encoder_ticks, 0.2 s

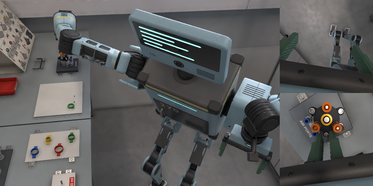R joints 153 65 70 71 80 95 18, -3 -786 86, 20 4 -98, 42 -91 5, 14. L joints 31 128 30 129 -43 85 -133, 319 292 244, 0 0 -100, 0 -100 0, 110. Torso joints 367. Base. Camera 909 260 951, -65 -38 -66, -53 85 3
3784,2787,2846,2855,2960,3126,2247,14,2396,3506,2384,3518,1560,3018,539,110,367,0,0,2048

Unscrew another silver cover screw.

3767,2786,2851,2865,2971,3132,2550,24,2396,3506,2384,3518,1560,3018,538,110,367,0,0,2048
